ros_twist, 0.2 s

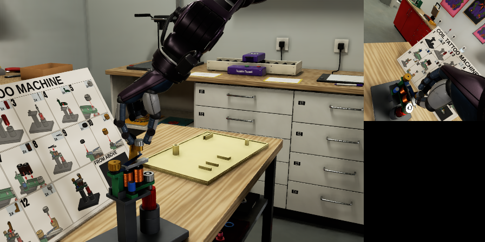R 596 37 197, 0 0 -100, 98 -19 0, 13, tips 12 26 104, 20 52 105, 6 52 105, -8 35 48, -18 34 43. Base. Camera 551 677 402, -4 -96 -27, -100 4 0

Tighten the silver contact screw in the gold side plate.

twist: {linear: {x: -0.002, y: -0.004, z: 0.010}, angular: {x: 0.00, y: 0.04, z: 2.20}}
gripper: {position: 0.030}
thumb: {thumb_x: -0.001, thumb_y: -0.039, thumb_z: 0.000}
index: {index_x: 0.000, index_y: 0.035, index_z: 0.000}
middle: {middle_x: 0.000, middle_y: 0.040, middle_z: 0.000}
ring: {ring_x: 0.000, ring_y: -0.001, ring_z: 0.015}
little: {little_x: -0.001, little_y: -0.003, little_z: 0.012}
cmd_vel: {linear: {x: 0.000, y: 0.000}, angular: {z: 0.00}}
